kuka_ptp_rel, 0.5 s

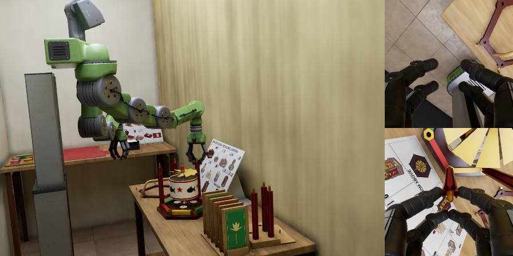R joints -40 60 2 34 140 118 26, 555 204 213, 0 0 -100, -90 43 0, 18, tips 19 -15 146, 18 19 147, -18 5 146, -18 -7 146. L joints 70 -17 79 46 127 139 -168, 223 592 200, -1 0 -100, 71 -71 0, 30, tips 18 23 147, 18 -23 147, -18 -23 147, -18 23 147. Torso joints 755. Base. Camera -19 -1559 642, 30 94 -14, 95 -31 -6

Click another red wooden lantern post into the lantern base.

R: PTP_REL {A1 -0.05, A2 -0.23, A3 0.56, A4 0.23, A5 -0.51, A6 0.91, A7 -0.47}
R: GRIP(16.9)
R: SET_thumb({thumb_x 0.0, thumb_y -3.2, thumb_z 1.1})
R: SET_index({index_x 0.0, index_y 6.0, index_z 1.6})
R: SET_middle({middle_x 0.0, middle_y 4.9, middle_z 2.4})
R: SET_ring({ring_x 0.0, ring_y -5.0, ring_z 1.4})
L: PTP_REL {A1 -0.04, A2 0.16, A3 -0.13, A4 -0.08, A5 0.03, A6 -0.05, A7 0.07}
L: GRIP(30.1)
